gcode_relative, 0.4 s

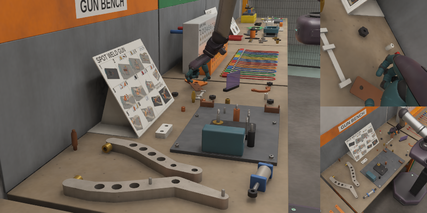R 568 -149 34, 1 -12 -99, 85 52 -6, 31, tips 16 15 107, 16 78 108, 6 44 74, -10 40 65, -21 39 59. Base. Camera 191 1502 487, 31 -90 -32, -95 -32 -1

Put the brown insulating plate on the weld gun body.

G91 G1 X-0.3 Y0.0 Z-24.7 A0.0 B-0.7 C-0.3 S30.6
